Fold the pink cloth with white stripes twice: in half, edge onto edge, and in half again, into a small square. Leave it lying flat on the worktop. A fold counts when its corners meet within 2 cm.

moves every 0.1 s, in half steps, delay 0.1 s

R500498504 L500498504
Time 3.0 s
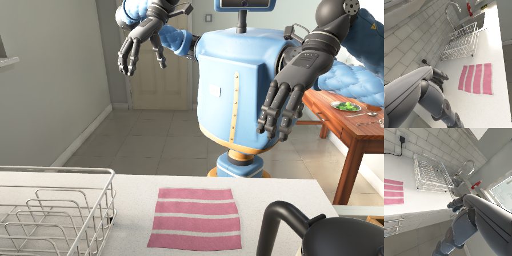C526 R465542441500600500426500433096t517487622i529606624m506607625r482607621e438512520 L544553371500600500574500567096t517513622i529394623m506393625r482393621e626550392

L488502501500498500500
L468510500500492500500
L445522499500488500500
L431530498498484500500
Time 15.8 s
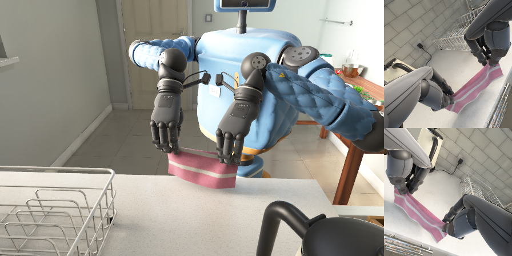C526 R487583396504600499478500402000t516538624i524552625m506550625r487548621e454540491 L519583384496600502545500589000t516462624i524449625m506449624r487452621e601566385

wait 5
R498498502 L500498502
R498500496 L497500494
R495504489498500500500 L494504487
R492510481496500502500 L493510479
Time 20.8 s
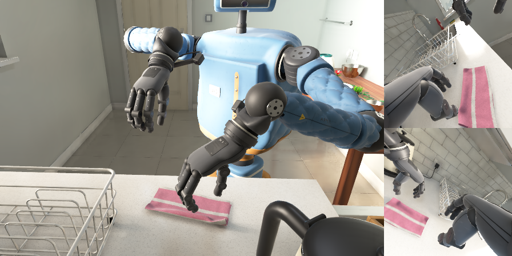C526 R474564398496599484458484411044t517516624i526577625m506578625r485578621e449528498 L504588358498600502596501527045t517484624i526422625m506423625r485422621e597566385

R485470542506512497500e488482520 L471490508498554498500
R490478530504508498500 L472492505498550500500
R496488517 L475496507498546500500
L479498507498540498500
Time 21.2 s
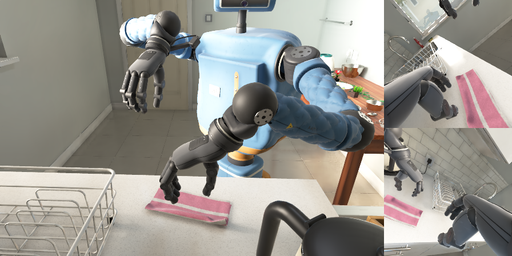C526 R471558407496599488450488414044t517516624i526577625m506578625r485578621e445524503 L497586359499600501599501487045t517484624i526422625m506423625r485422621e586565384

L483498506498532498500
L489496505498522500500
L495496505498512500500
hold
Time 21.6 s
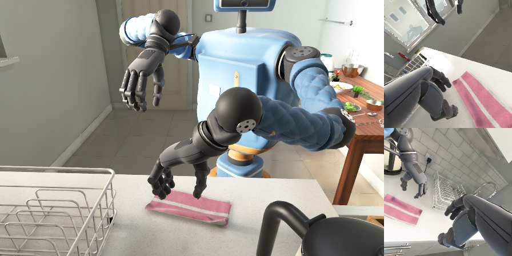C526 R471558408497599488450488414044t517516624i526577625m506578625r485578621e445524503 L493586360500600500593500463045t517484624i526422625m506423625r485422621e576563384

hold
L506504513500498500500
L509514525
L514522535500498500500
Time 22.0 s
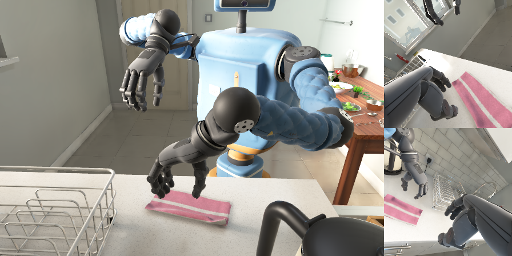C526 R471558408497599488450488414044t517516624i526577625m506578625r485578621e445524503 L493587361500600500592500461045t517484624i526422625m506423625r485422621e576564384

L515528538500498500500
L513534537500498500500
L510538533500498500500
L509542527
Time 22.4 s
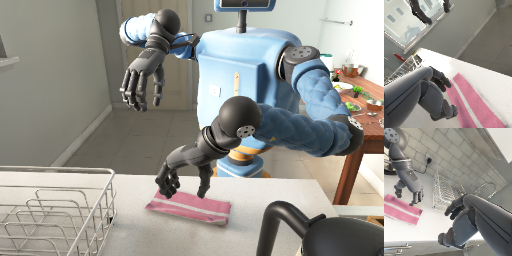C526 R471557408497599488450488414044t517516624i526577625m506578625r485578621e445524503 L496594368500600500593500463045t517484624i526422625m506423625r485422621e584569385

L507542521
L506536513500498500500
L503528508
L501518506
